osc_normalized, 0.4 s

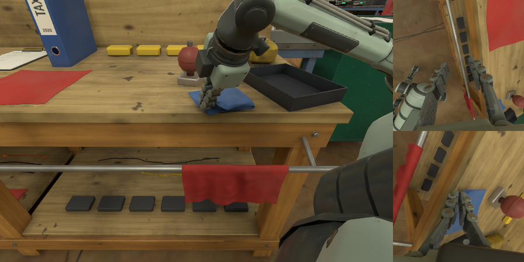R 412 -372 898, 51 -24 -83, 75 -35 56, 3. L 651 103 1047, 25 -24 -94, 66 -67 35, 44. Camera 130 -62 1107, 58 -58 -57, -70 -71 0

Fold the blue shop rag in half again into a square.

[-0.002, 0.002, -0.016, -0.014, -0.019, 0.002, 0.93, 0.000, 0.000, 0.000, 0.000, 0.000, 0.000, 0.24]
